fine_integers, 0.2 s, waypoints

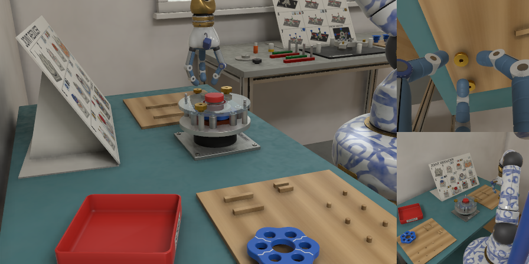R 359 -440 72, 1 0 -100, 72 -70 0, 40, tips 0 -28 147, 24 14 147, -24 14 146. Base. Camera 758 666 361, -30 -88 -36, -94 33 -3
35851,-44050,7183,28918,12242,93,3988,0,-2833,14670,2385,1382,14672,-2417,1398,14629,0,0,0

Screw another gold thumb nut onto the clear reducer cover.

35348,-45449,5814,27962,14058,-12,3948,0,-2841,14668,2408,1363,14670,-2425,1401,14623,-4,3,0
